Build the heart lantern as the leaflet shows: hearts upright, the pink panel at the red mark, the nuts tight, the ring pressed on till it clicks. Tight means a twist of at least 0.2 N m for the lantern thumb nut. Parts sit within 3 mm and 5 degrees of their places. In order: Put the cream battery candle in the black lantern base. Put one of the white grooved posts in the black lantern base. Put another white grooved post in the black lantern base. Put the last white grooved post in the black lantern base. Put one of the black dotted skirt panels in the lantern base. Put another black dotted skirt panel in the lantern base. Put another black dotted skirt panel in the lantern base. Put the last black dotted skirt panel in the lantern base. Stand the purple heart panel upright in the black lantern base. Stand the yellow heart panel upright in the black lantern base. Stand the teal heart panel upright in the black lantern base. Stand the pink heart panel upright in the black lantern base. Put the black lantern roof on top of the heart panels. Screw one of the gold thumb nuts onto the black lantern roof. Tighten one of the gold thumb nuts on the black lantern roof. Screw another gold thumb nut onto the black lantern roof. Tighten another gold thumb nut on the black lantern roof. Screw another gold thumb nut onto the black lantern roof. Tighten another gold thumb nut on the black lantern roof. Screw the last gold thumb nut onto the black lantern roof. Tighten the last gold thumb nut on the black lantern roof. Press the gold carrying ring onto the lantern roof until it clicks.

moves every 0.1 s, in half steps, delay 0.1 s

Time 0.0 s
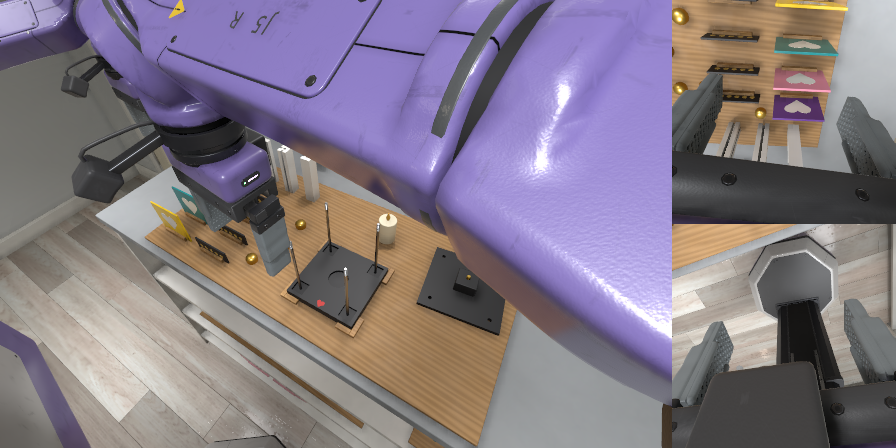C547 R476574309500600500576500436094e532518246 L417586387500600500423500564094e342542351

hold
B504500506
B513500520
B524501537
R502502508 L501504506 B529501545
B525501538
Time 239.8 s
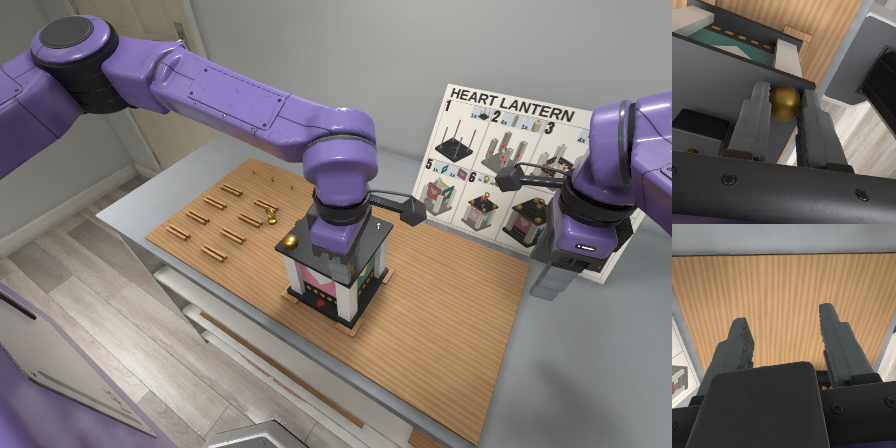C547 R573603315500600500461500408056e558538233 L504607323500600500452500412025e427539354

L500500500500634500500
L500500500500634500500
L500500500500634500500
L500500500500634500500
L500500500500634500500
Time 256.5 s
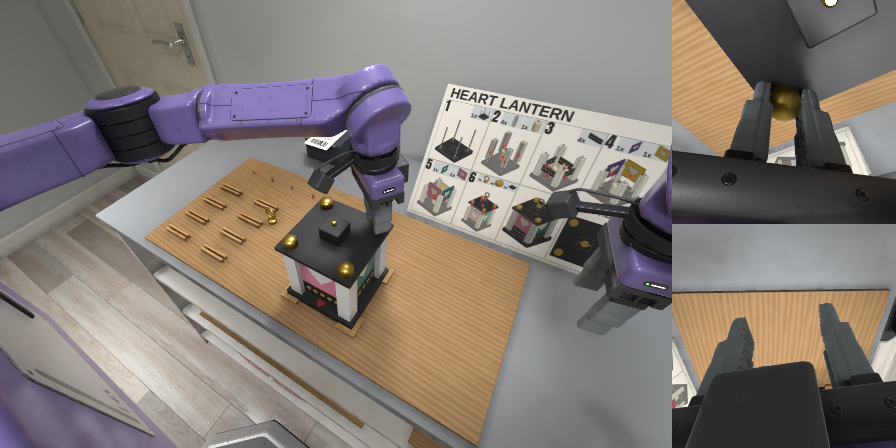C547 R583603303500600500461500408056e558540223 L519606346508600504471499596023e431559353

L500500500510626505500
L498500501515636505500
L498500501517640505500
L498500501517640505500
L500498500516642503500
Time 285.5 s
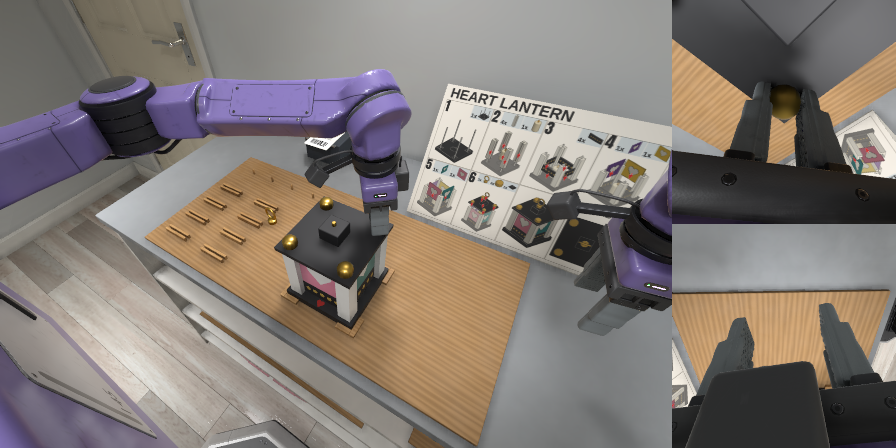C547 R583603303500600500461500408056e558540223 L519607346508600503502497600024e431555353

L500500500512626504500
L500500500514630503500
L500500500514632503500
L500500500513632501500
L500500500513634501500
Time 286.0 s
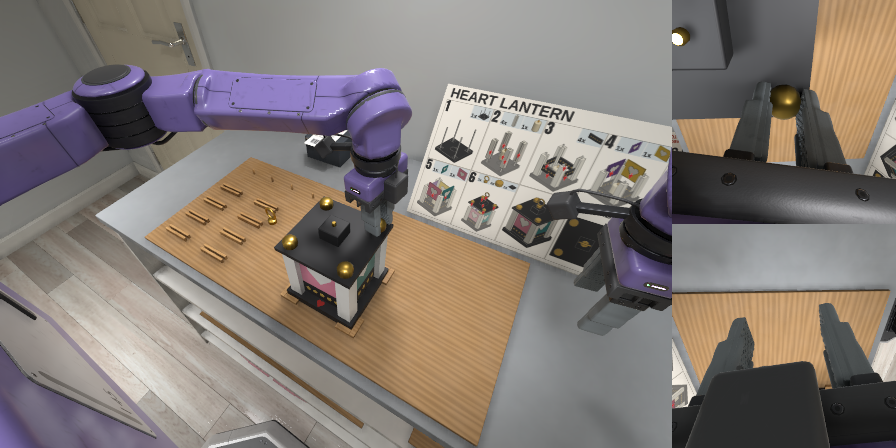C547 R583603303500600500461500408056e558540223 L519607346508600502574493566024e431552353

L500500500513634501500
L500500500513632501500
L500500500511632502500
L500500500511632502500
L500500500512632504500
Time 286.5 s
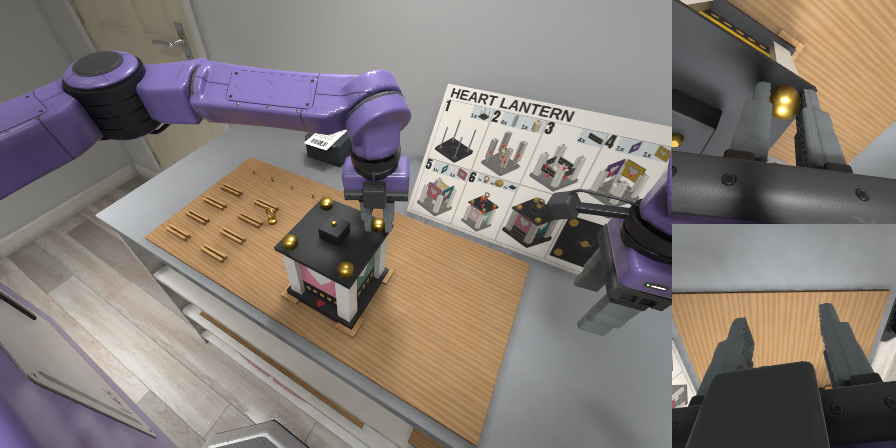C547 R583603303500600500461500408056e558540223 L519607346508600503593494464024e431547353

L500500500512632504500
L500500500512632504500
L500500500510632505500
L500498500512632504500
L500498500512632504500
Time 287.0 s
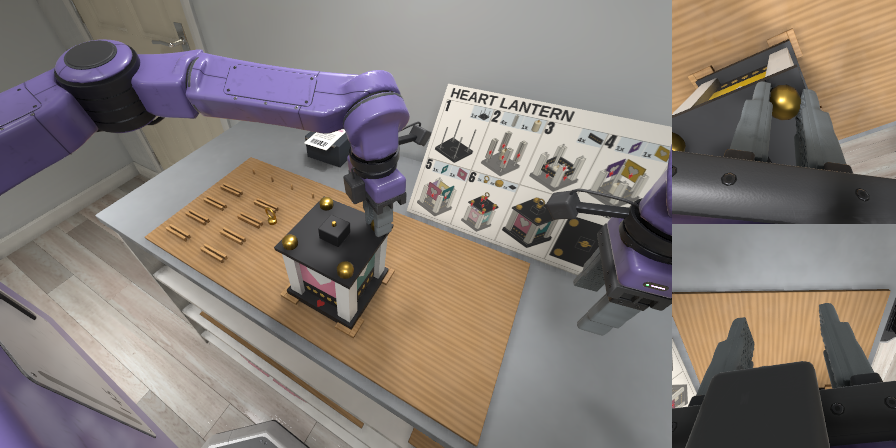C547 R583603303500600500461500408056e558540223 L519607346509600503522501403024e431544353

L500498500514634503500
L500498500514632503500
L500498500514632503500
L500500500514632503500
L500500500511610502500
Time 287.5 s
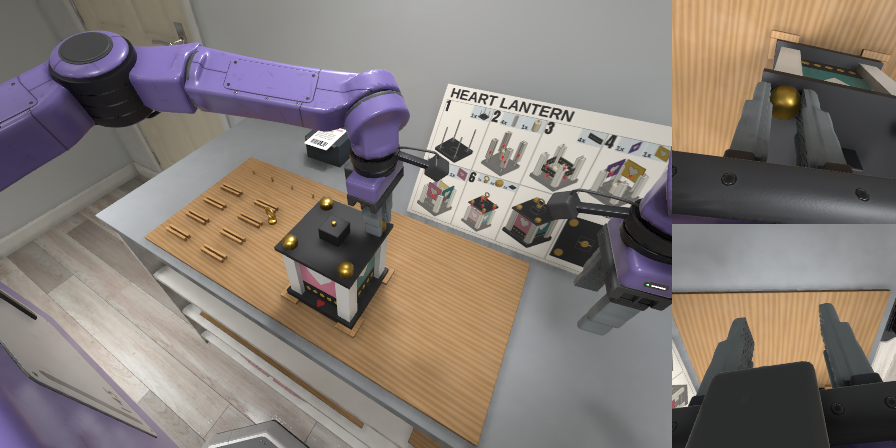C547 R583603303500600500461500408056e558540223 L519607346508600502432507427024e431542352

L500500500509568501500
hold
L500500500502510499500
hold
hold
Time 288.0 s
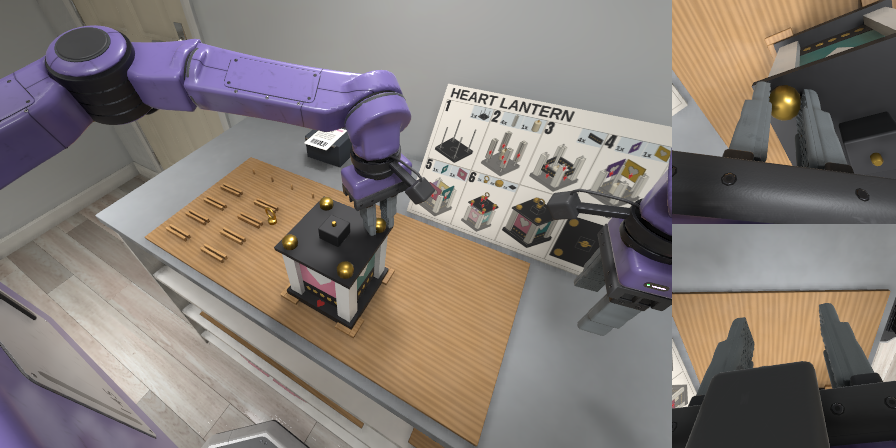C547 R583603303500600500461500408056e558540223 L519607346508600503409508458024e432541351

hold
L500500500502504499500
L500500500502504499517
hold
hold
hold
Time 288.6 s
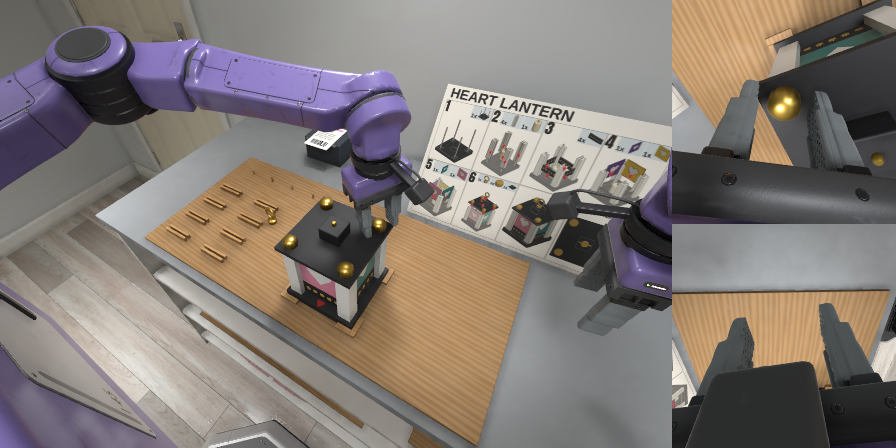C547 R583603303500600500461500408056e558540223 L519607345508600503409509460041e432541351

L498496501
L498478501
L495458504500500500483
L477442517498496501500
L451440535498490501500
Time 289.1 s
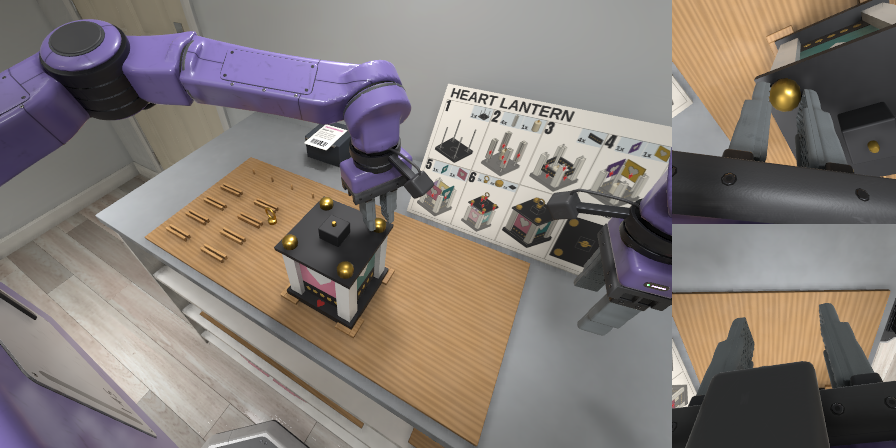C547 R583603303500600500461500408056e558540223 L518602346508600504409509460024e430538352

L423456556497482503500
L402478570497478503500
L391500579496476506500e401500556
L387514580496476506500e397504551
L391528579496478506500e403516544
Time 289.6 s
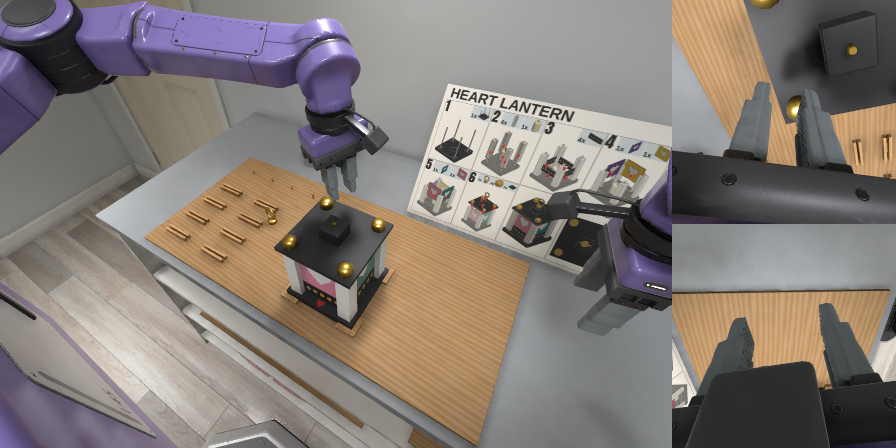C547 R583603303500600500461500408056e558540223 L498597360506600502416506447024e412535362

L394544577498478505500e409518536
L400562571498480505500
L405578567498480505500
L411584565498480505500
L412588562498480505500
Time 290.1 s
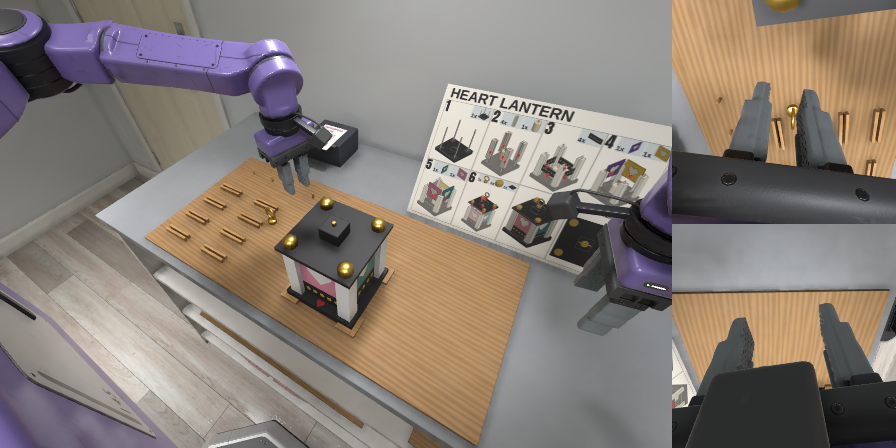C547 R583603303500600500461500408056e558540223 L477610375503600501425503434024e393541368

L415588564500482504500
L417586558500484504500
L429572550499486503500
L446554539499488503500
L470532522
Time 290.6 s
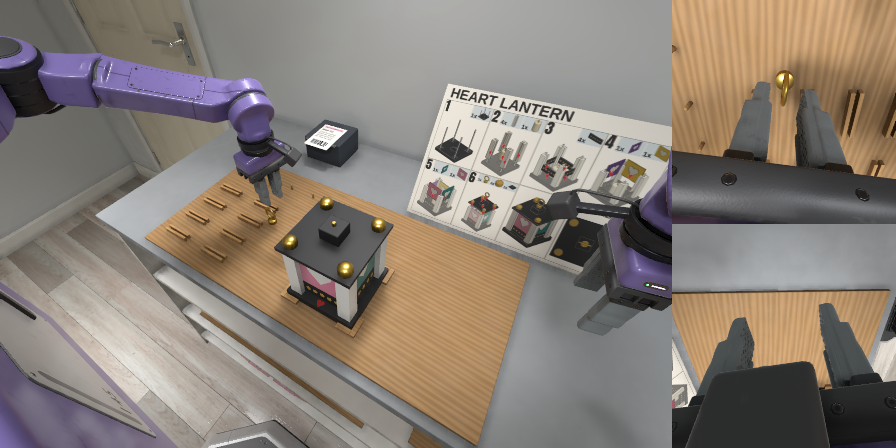C547 R583603303500600500461500408056e558540223 L461627387500600500433500426024e382548370

hold
hold
hold
hold
L500514500
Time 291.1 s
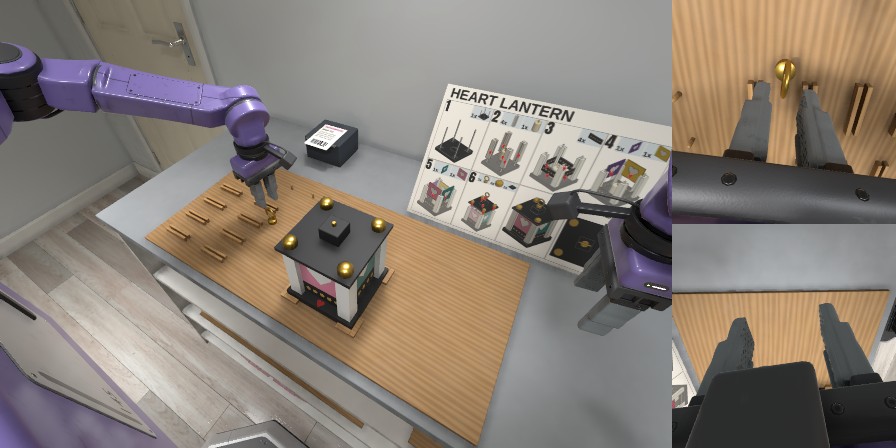C547 R583603303500600500461500408056e558540223 L459629388499600500434500425024e381548370

L500530500
L499550498
L497558499500498500500
L497554499
L500540500
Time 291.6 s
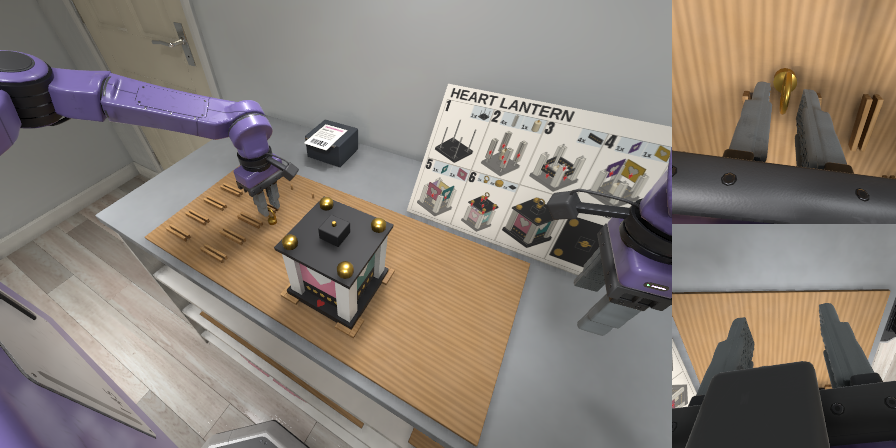C547 R583603303500600500461500408056e558540223 L459638388499600500434499424024e383553370

L500522500
hold
hold
L500500500499500498476
hold
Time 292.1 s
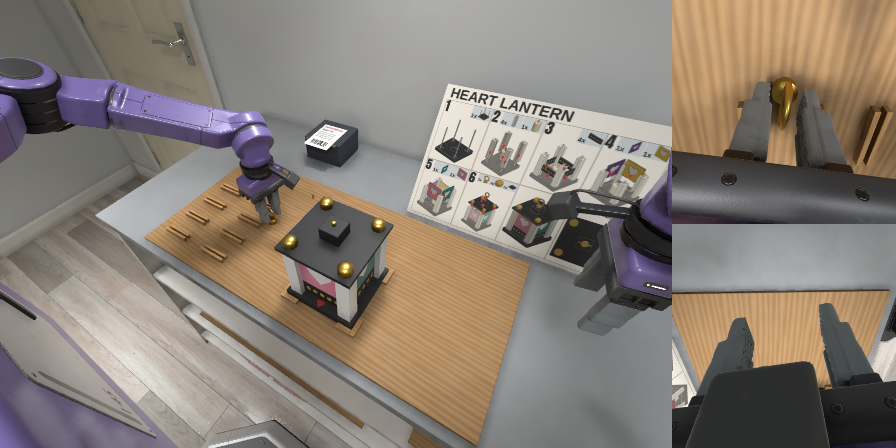C547 R583603303500600500461500408056e558540223 L459641388499600500435499424024e383554370

hold
hold
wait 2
L501482497
L504462494
L516432481
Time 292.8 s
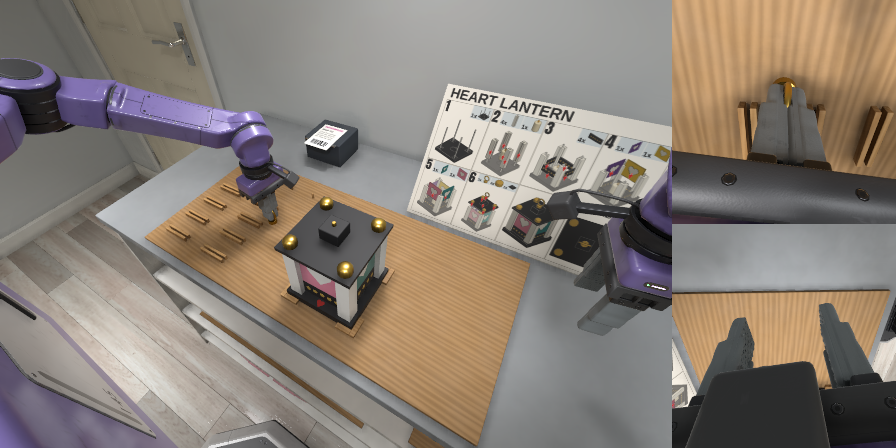C547 R583603303500600500461500408056e558540223 L459640388500600500435500424005e383553370

L530412465500498500500
L544402447501496502500
L553402436501494502500
L558406432501494502500
L560408431500494500500e544466492
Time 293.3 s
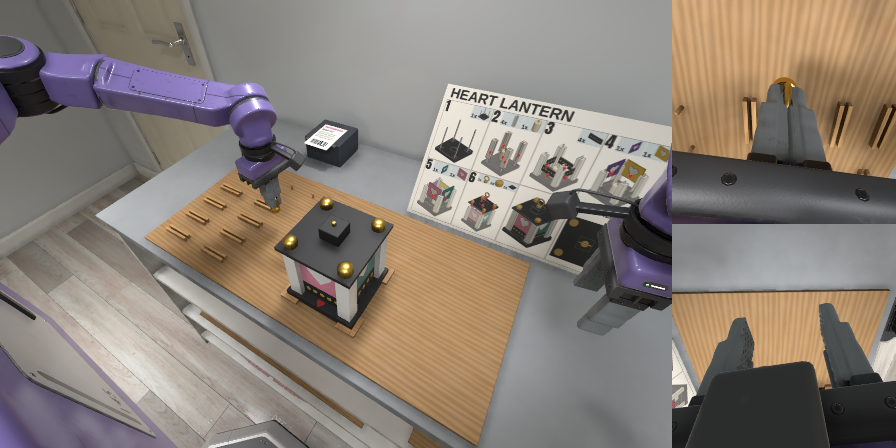C547 R583603303500600500461500408056e558540223 L467621379500600500436500423005e387544369

L560408431500494500500
L561408428497494499500
L564414425498494501500
L567422422498492501500
L573432415500492500500
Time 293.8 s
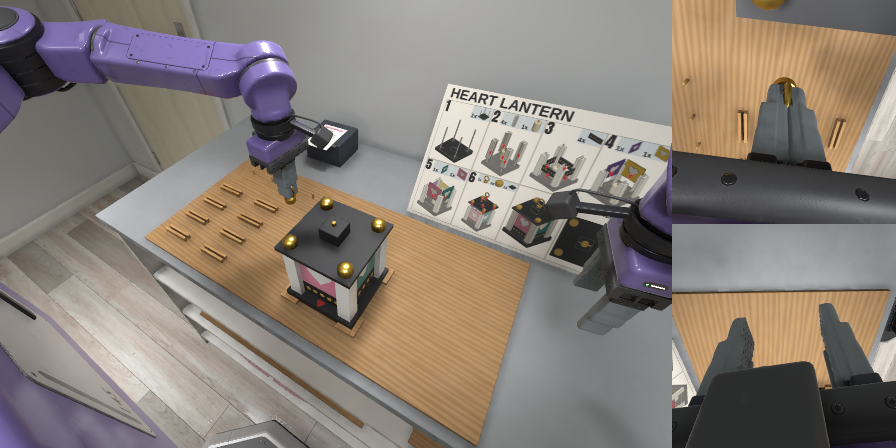C547 R583603303500600500461500408056e558540223 L480602364500600500440500420005e399536366

L576442412500492500500
L579456409499492498500
L574470411499492498500
L556492432
L536510459
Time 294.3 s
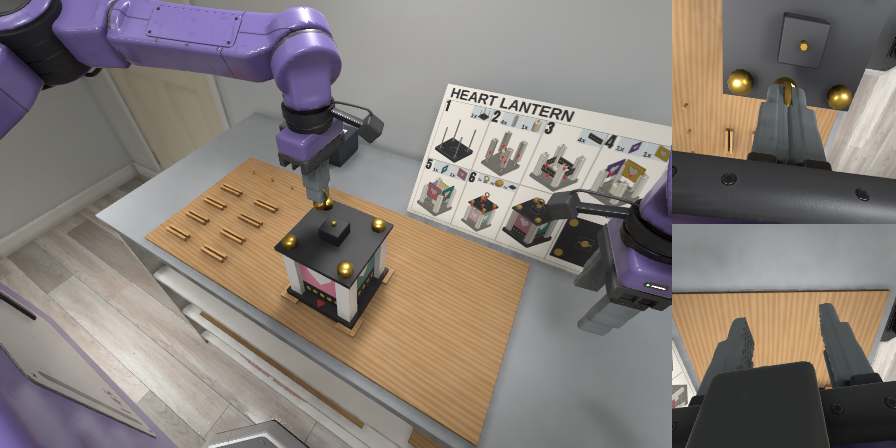C547 R583603303500600500461500408056e558540223 L495592347500600500445499417005e413532361

L515516484
hold
hold
hold
hold
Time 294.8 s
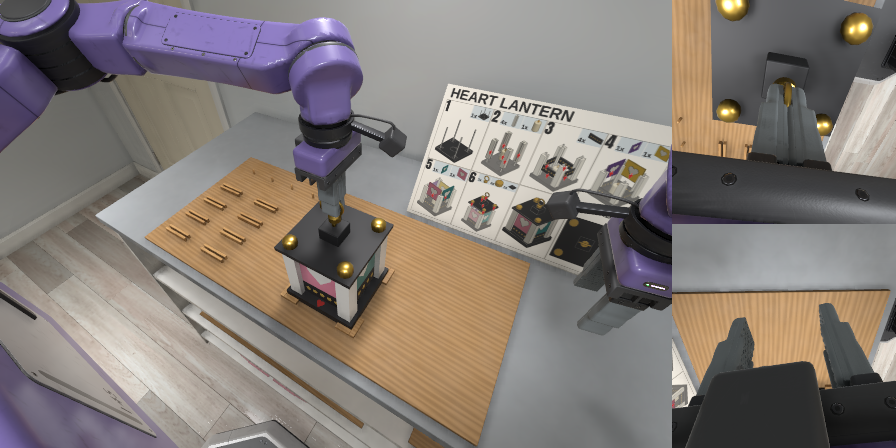C547 R583603303500600500461500408056e558540223 L500593342500600500446500416005e418533359

hold
L500504500
L499510498
L499514498
L499514498
